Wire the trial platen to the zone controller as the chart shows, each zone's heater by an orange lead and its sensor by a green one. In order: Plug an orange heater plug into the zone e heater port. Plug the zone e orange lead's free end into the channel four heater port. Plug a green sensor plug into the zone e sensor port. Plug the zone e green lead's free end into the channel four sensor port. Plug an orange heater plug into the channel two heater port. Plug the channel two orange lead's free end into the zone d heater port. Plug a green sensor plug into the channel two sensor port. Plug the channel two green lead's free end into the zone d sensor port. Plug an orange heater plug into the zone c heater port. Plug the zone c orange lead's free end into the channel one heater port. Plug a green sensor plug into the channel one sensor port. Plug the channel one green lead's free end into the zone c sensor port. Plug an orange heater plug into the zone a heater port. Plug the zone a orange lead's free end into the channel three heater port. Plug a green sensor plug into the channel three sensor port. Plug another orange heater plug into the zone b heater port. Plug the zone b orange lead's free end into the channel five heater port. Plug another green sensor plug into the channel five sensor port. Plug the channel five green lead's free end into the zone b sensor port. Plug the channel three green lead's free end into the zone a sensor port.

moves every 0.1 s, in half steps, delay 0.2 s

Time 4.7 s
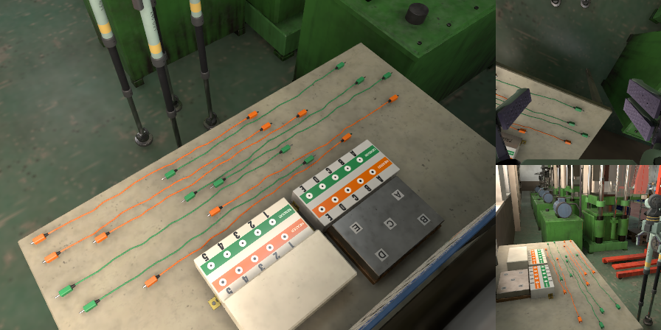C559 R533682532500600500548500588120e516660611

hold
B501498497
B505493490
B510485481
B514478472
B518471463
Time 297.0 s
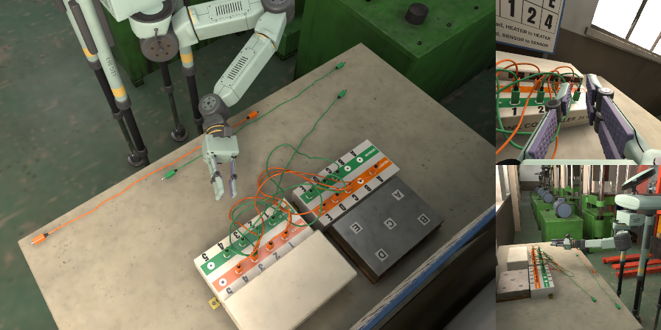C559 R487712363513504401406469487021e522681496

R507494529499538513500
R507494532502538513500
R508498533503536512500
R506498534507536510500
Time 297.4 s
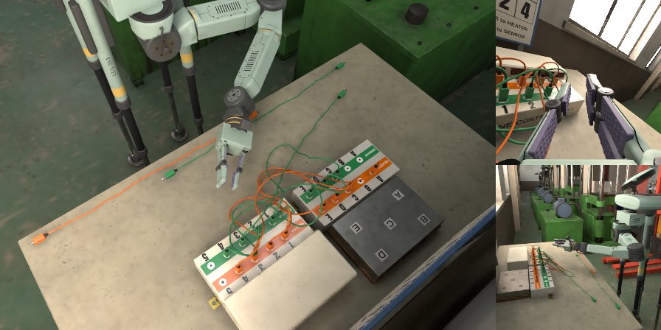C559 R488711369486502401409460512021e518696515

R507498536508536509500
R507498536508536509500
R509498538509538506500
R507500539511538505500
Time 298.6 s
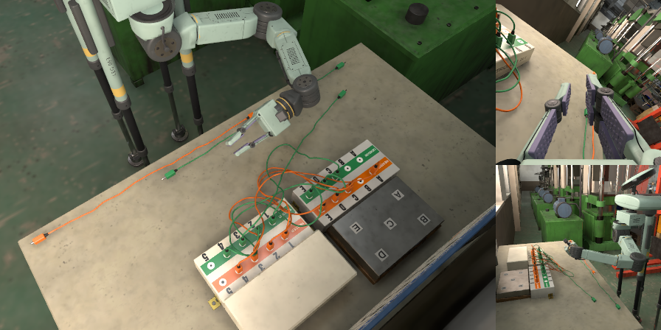C559 R493712396421519441442443559021e515712518

R508508548513530479500
R506508549512528478500e508446487
R506510549511526473500
R507510546510524472500
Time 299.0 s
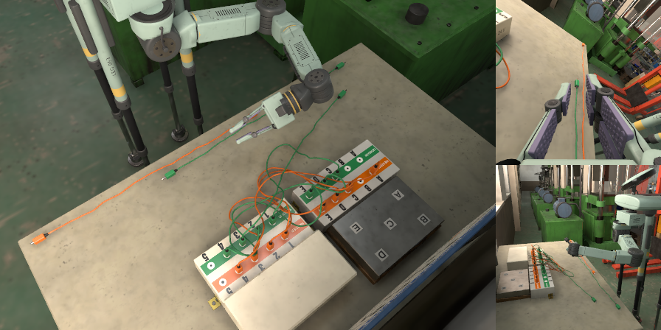C559 R495714407414535463449445566021e518704514

R507512543510522469500
R508512540509520467500
R508510540509518467500
R507510539508516466500
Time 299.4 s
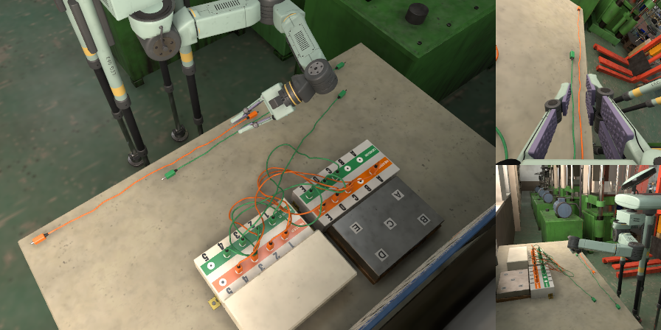C559 R496716416419554480449450571021e518694514

R509512538507514464500
R509512538505514465500
R509512538507512464500
R506510534507510464500
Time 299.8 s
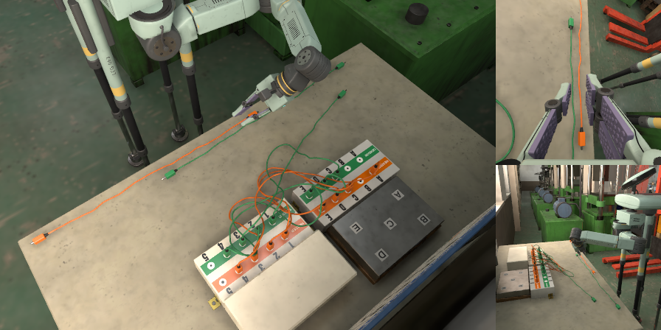C559 R498718425433574492446460574021e517685516

R505512533507510464500e477454520
R507512532505508465500e476456521
R507512532504508463500
R507512532504508463500
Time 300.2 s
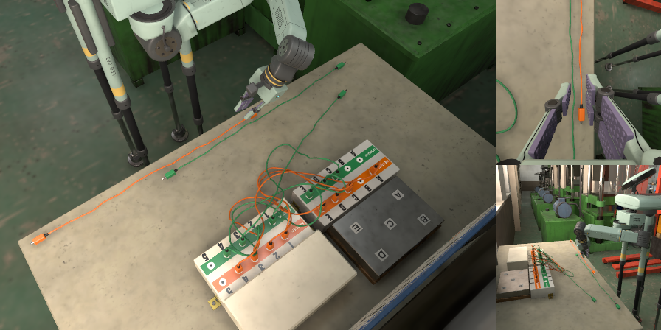C559 R500721432455589500443471577021e513676521

R507516532504506463500
R507516532504504463500
R506518534504504463500
R505520533504504463500
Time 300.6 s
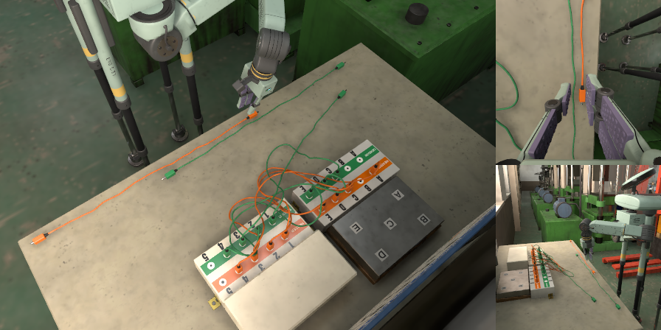C559 R501724439481598504440485579021e508669526

R505524533503502469500e482498524
R505528528502502474500e494524523
R503526519e501530516
R501522512501500494500e501518509
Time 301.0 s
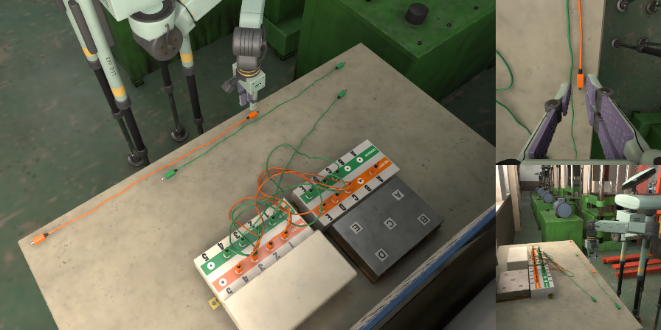C559 R502729446505600507440498580021e502665532

hold
hold
R500500500
hold
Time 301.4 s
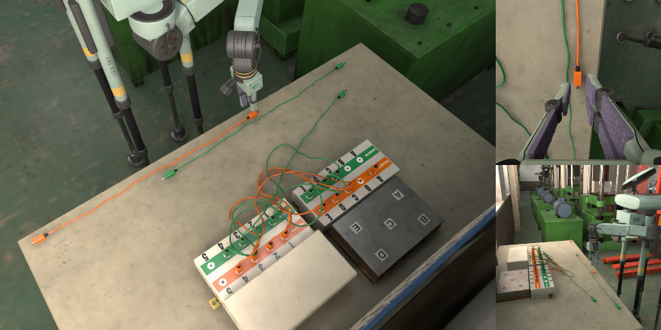C559 R502732448510599507440500580021e502669534

R500502500
R500506500
R500514500
R500528500
R501542502
R500546500
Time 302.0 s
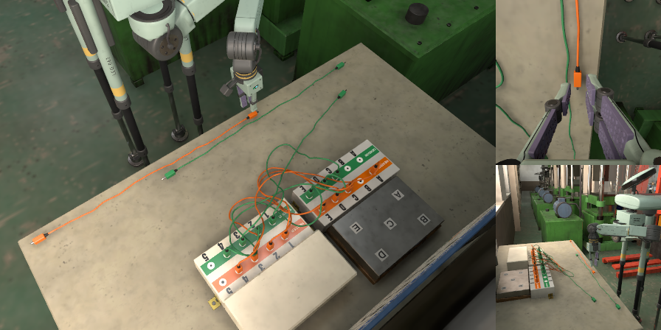C559 R502734448510599507440500580021e502670534

R500542500
R500532500
R502522499
hold
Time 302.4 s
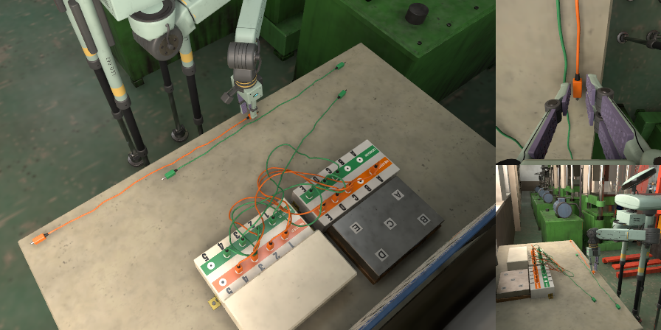C559 R503743448510599507440500580021e504673534

hold
R500500500
hold
hold
R499500498
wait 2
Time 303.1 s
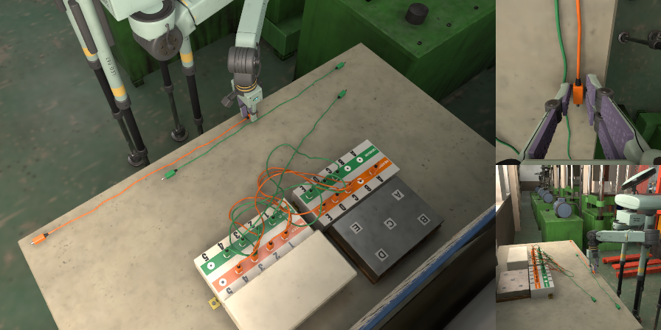C559 R503745448510599507440500580021e505675533

hold
R500500500500500500479
hold
hold
hold
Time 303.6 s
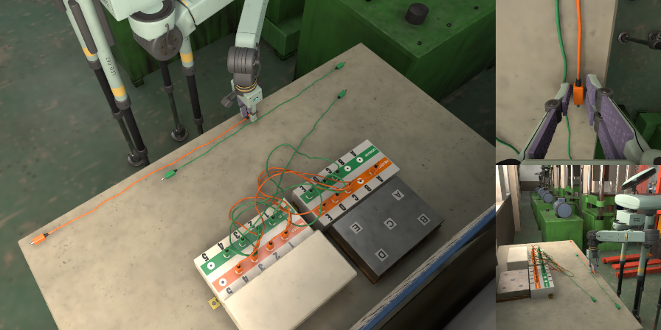C559 R503745448510599507440500580020e505675533

hold
hold
hold
hold
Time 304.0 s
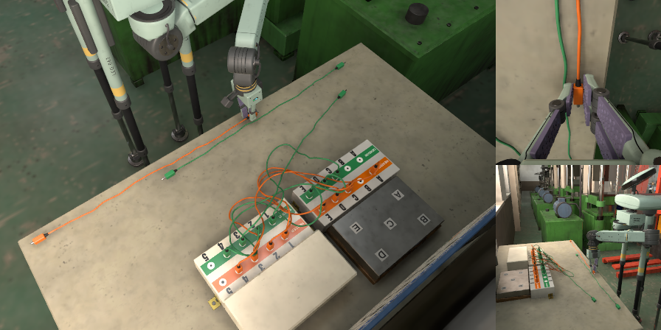C559 R503745448510599507440500580013e505675533

R500490500
R502480499501502504500
R505468497499502513500
R508462494496502522500
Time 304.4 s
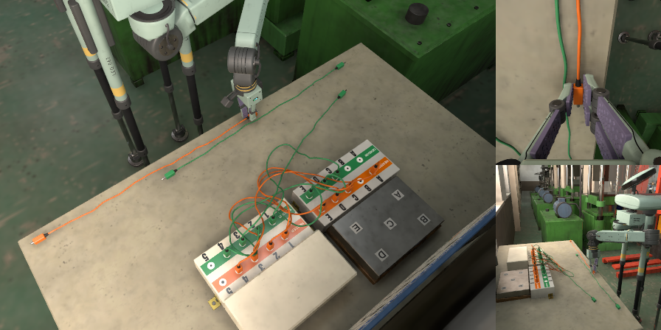C559 R503745448510599507440500580013e505674533

R513462491493504529500
R517464489494504533500
R515470487493502536500
R515472487491502537500
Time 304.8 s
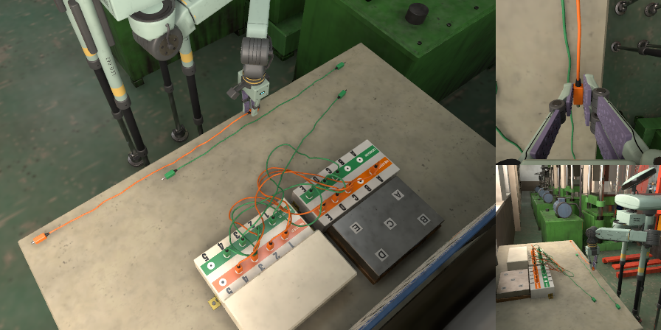C559 R504737447496600504442494581013e504676535

R517476489491500537500
R517478489490498536500
R518478488490496536500
R518478488490494536500
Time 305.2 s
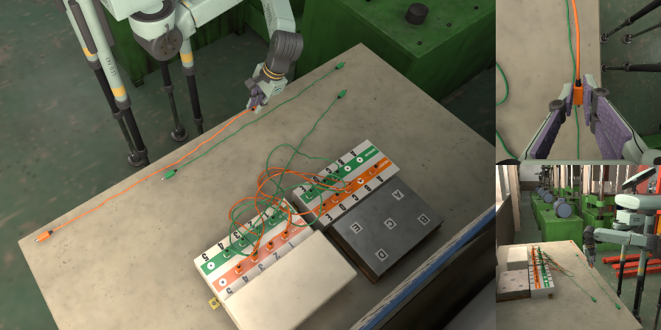C559 R508731444469595499446484583013e507682533

R518478488490494536500
R518480488490492536500
R518480488491490533500
R518482488491486533500
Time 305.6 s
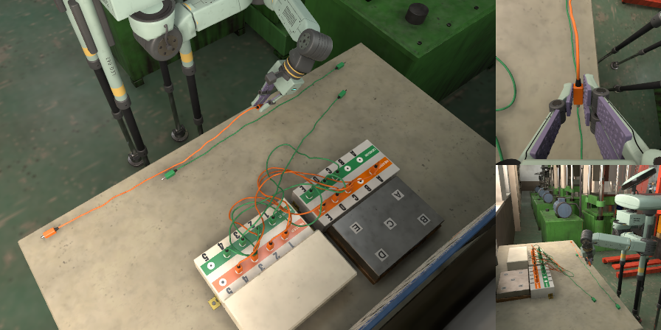C559 R512726442446583490449476582013e510689530

R518482488491486533500
R520484487489484534500
R522484485490482531500
R522484485489480529500e498526501
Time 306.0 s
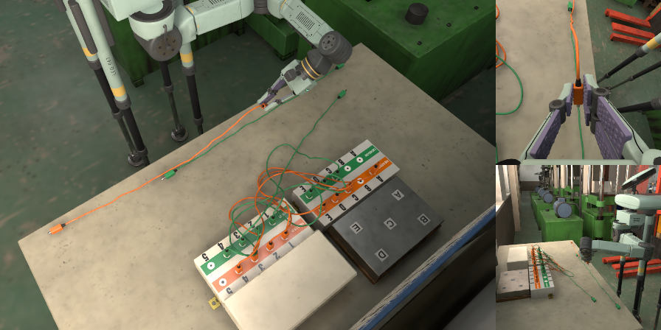C559 R516722439428566479448469580013e512696527

R520484484489478527500
R522486483489476527500
R523486484489474527500
R525486483489472527500
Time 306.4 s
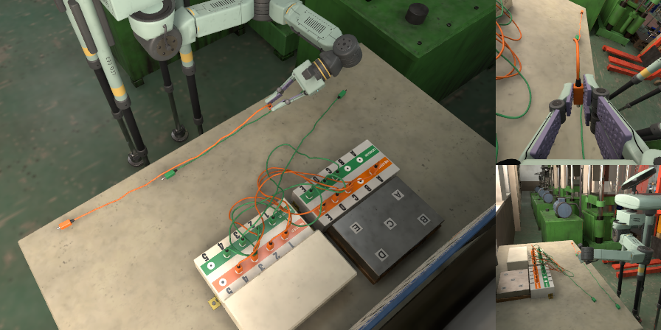C559 R520718436420547464444463575013e512702527

R523486484491472523500
R525488483491472523500
R525488483490470521500
R525488483491468518500
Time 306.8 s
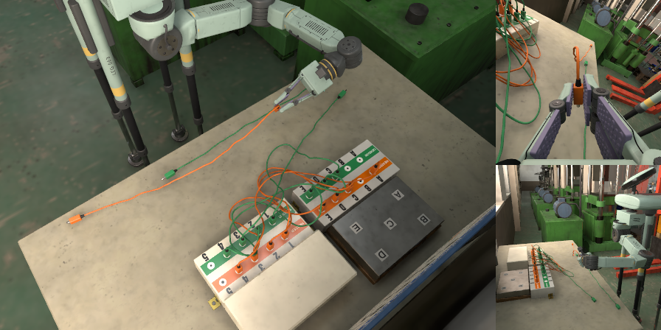C559 R525716432421529445438457566013e510709529

R526488485492466517500e472524531
R526490485491466516500e472522531
R526492485493466514500
R525494483493464512500
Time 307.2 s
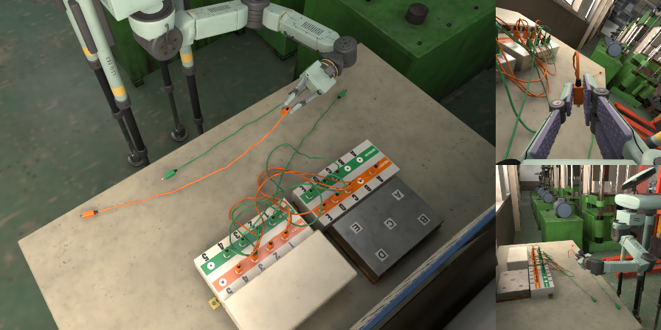C559 R531713429433515427431452554013e505715534

R527494482494464509500
R527496482494464509500
R528496484494462506500
R526498485496462505500
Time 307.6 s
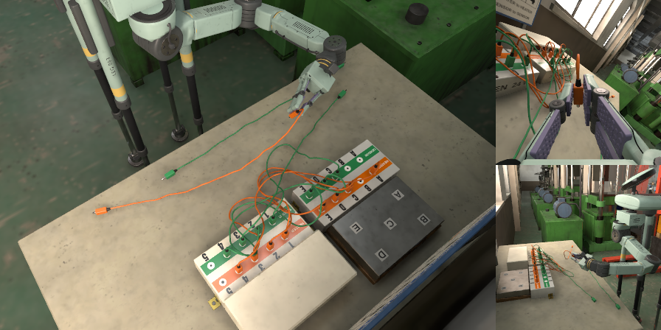C559 R536711425453505412424448538013e499720540

R525498483497462502500
R525500483499462498500
R527502482499462496500
R525504483501462494500
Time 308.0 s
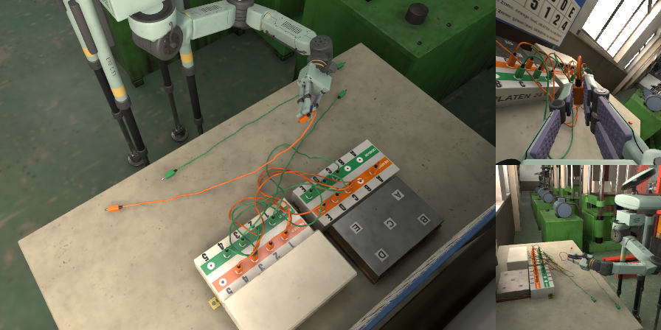C559 R542711421478501402418445518013e493723545

R525504483503464491500
R526504485507464488500
R525506483507466486500
R525508483509468484500
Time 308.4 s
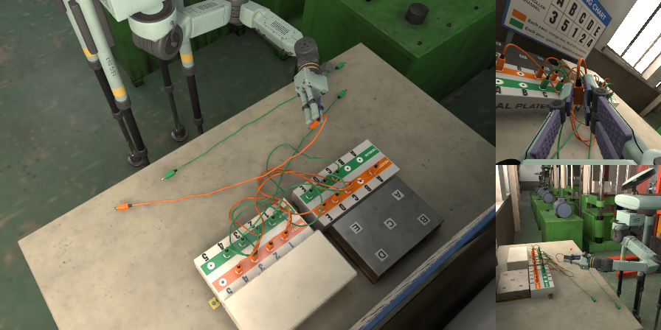C559 R548711418505502400414449494013e489722549

R523510484511468481500
R522510483513470479500
R521512481514472478500
R521514481516476477500
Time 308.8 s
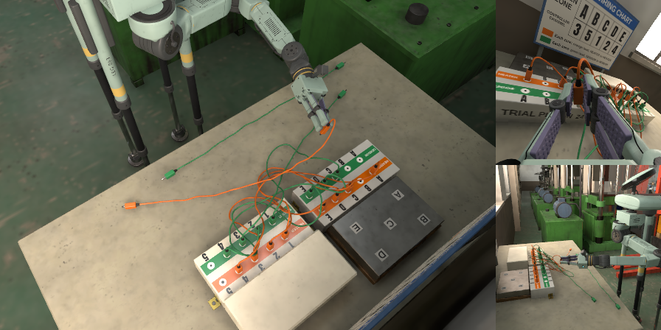C559 R553713414530506405413460471013e490709551

R521514481519478475500e536388457
R523516480520478477500
R525522476520480477500
R528530469520484477500
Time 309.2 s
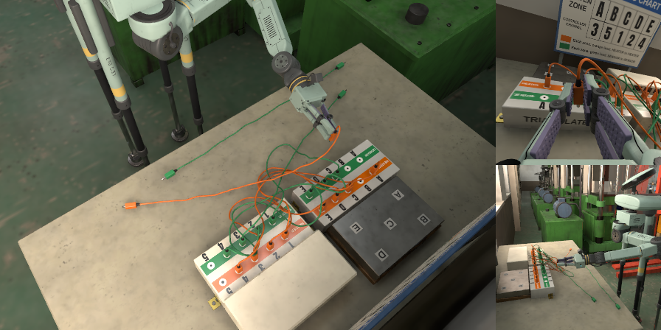C559 R558716410548509413415480452013e497686545

R529534461513490484500
R530532455
R532522452
R534512450
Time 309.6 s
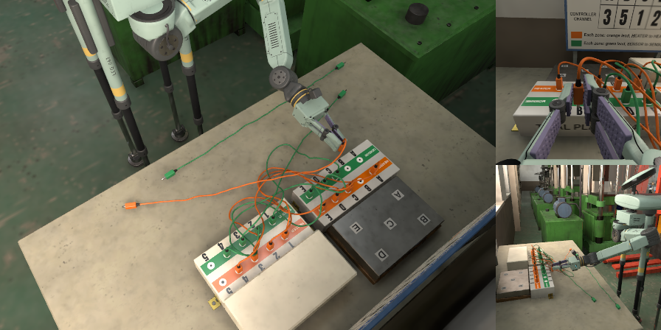C559 R563721404559512420419499441013e506674531

R532504452
R534502453
R528502459
R524502467
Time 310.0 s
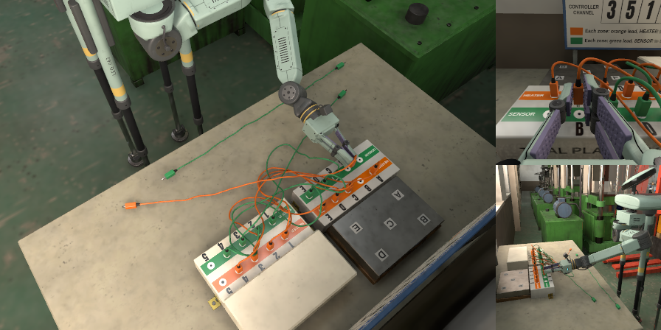C559 R570725393559512420420500441013e513678521

R514500478
R508498487
R504498495
hold
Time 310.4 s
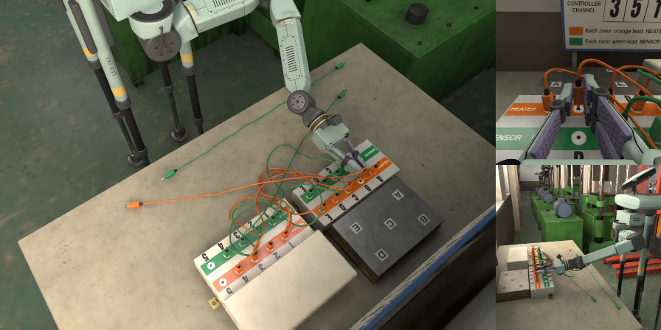C559 R575725386559512420419500441013e517680514

hold
R500504500
R500506500502498499500
R499508498
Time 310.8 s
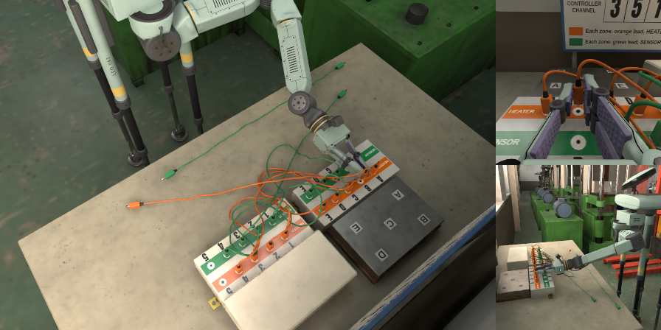C559 R576725385559512420420500441013e517680513

R499506498
R500508500
R500508500
R500508500
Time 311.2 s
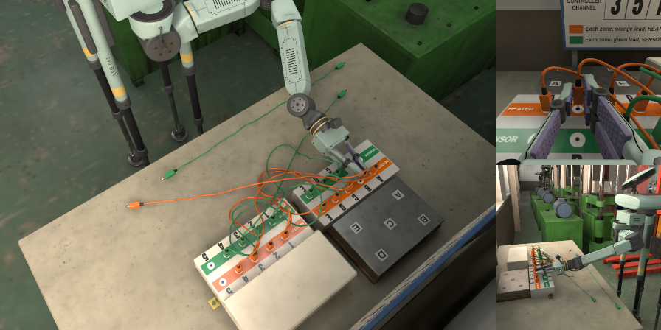C559 R576726385560512421420500440013e518680512

R500508500
hold
hold
hold
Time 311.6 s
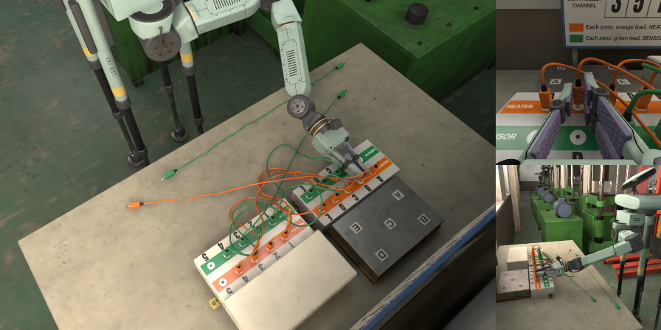C559 R576728385560512421420500440013e518681512

R498506501501502502500
R500510500
R500512500502500503500
R500514500
R498516501
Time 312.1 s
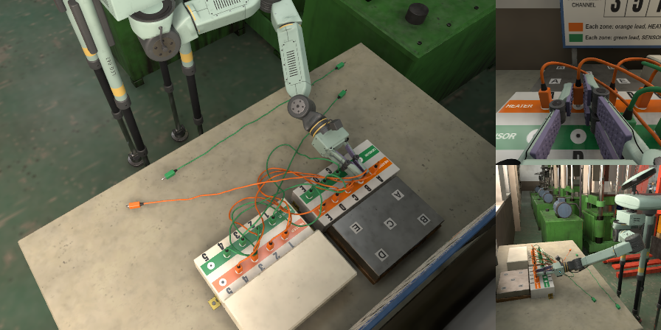C559 R576728385559512420420500440013e518683513

R498520501502500503500
R498522501505500504500
R498520501
hold
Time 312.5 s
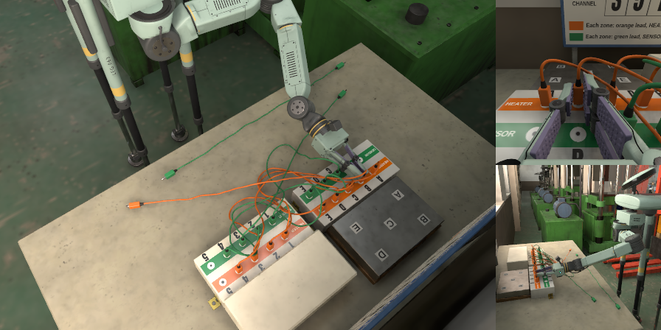C559 R576729385560512421420500440013e518683512

hold
R499512503502500503500
R499506503501500502500
R499500503
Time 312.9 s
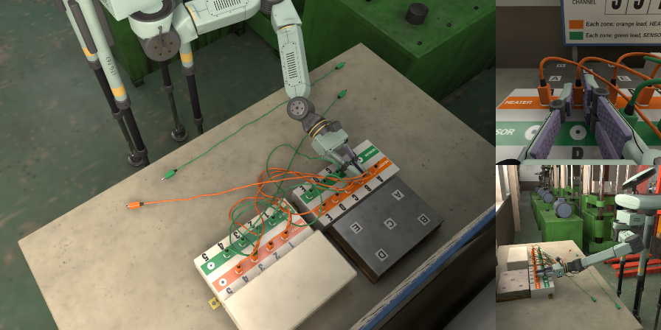C559 R576730385560512421420501440013e518683512

R499496503
R498494504
R498494504500500500500
hold
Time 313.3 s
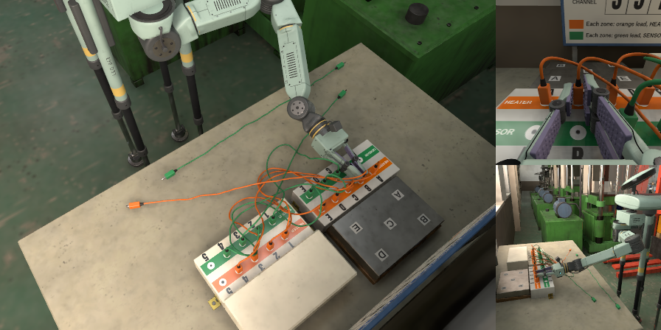C559 R576730385560512421420500440013e518683512

hold
R498496504500500500514
R498498504500500500508
hold
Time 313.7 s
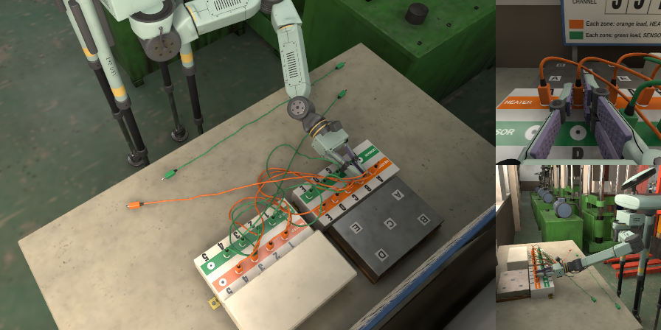C559 R576730385560512421420500440013e518683512

hold
hold
hold
hold
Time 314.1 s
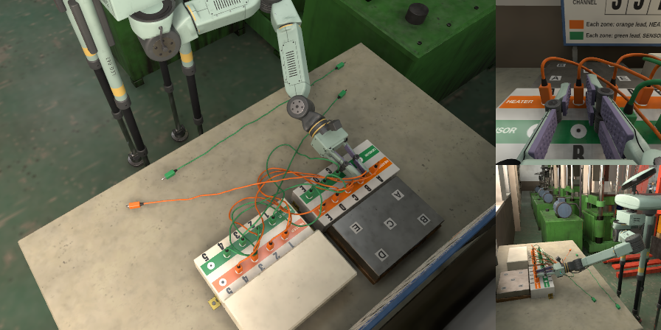C559 R576730385560512421420500440021e518683513

hold
R496500505
R490498514
R480492528e487482523
R475484538
R473474542
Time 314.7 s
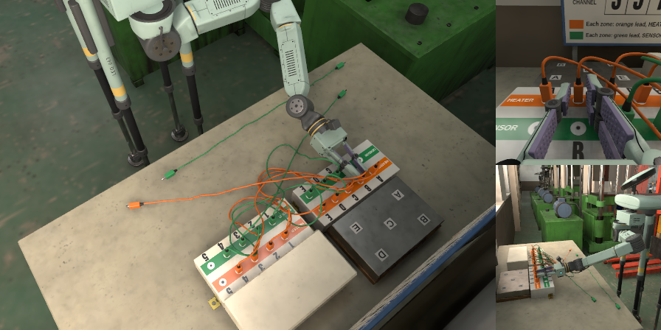C559 R575729387560512421420500440021e517682514

R475470538
R483474526
R490482514
hold
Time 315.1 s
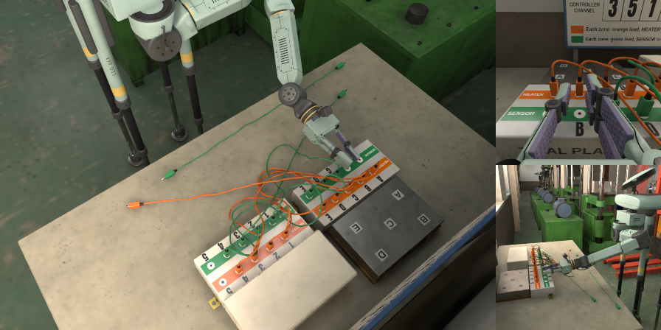C559 R569725395560512421420500440021e512676522

hold
hold
R493496504
R486490512500496500500
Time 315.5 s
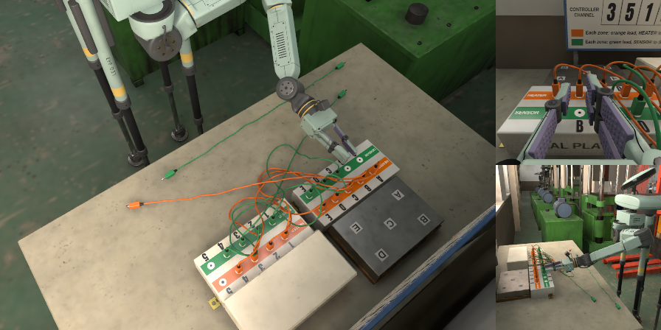C559 R568722397560512421420500440021e511674524

R477486516498488504500
R470486516497480507500e493466493
R464488515497472509500e500482490
R460492512498466511500e508506487
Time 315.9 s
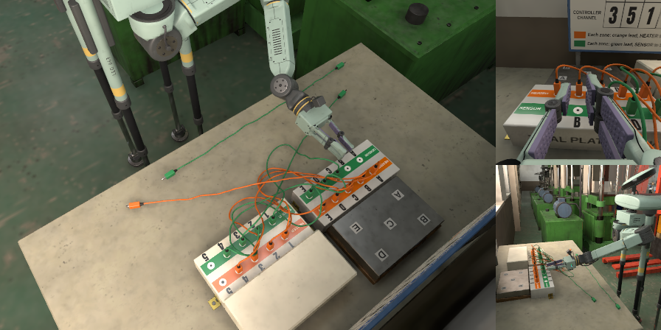C559 R564720399564513424424498436021e509671524

R460498508497464514500e521530481
R456502503497464517500e528532467
R452502501497466517500
R447504500497464517500
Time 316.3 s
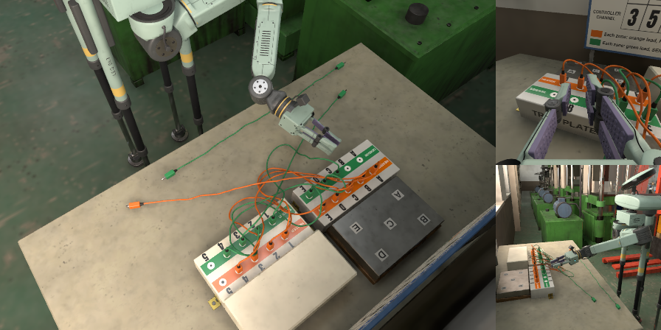C559 R556719402579518441442490419021e511671522

R446504498496466519500
R442508496496466522500
R435508493498470526500e525504416
R427508489499472527500e519498410
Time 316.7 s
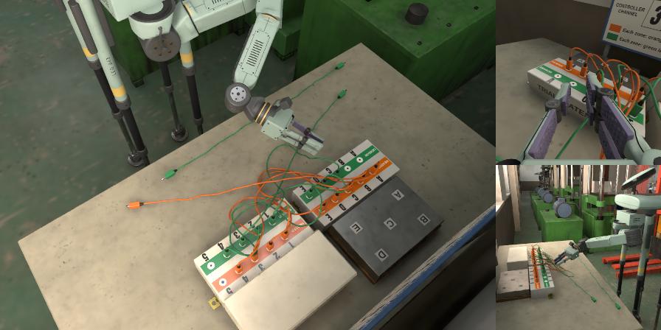C559 R545720402588528460464482408021e517674510

R419510484501476531500e517508414
R410514481502482535500e510500414
R405512477503486537500e501478420
R404508476506492537500e491460426
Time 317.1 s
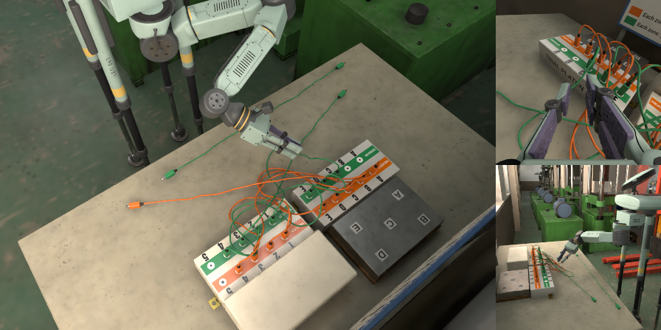C559 R529722400585546476486477404021e521675493

R400508473509496538500e493474432
R404506473509498538500e492484438
R404508473510500539500e495498443
R404508473510502539500e489488445
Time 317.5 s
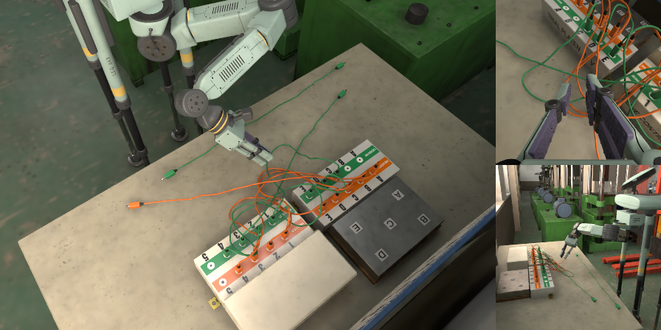C559 R509724395572568483497479402021e520670477

R403508471511502538500e485482445
R402504469511500538500e487496441
R401502468510498539500e492516438
R402502469510498539500e492524438
